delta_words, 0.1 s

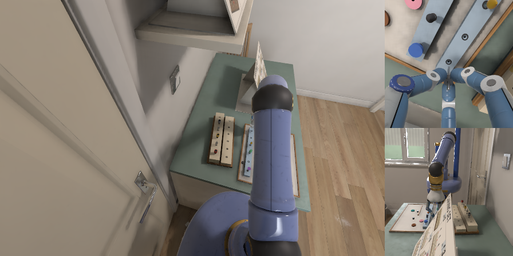R 341 700 543, 0 100 0, -96 0 28, 8, tips 0 -12 146, 9 5 146, -12 6 146. Base. Camera 781, 0 80 60, 100 0 0

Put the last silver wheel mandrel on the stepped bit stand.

R up 8 tipaway 0 close 8t500504498i494496496m507497496
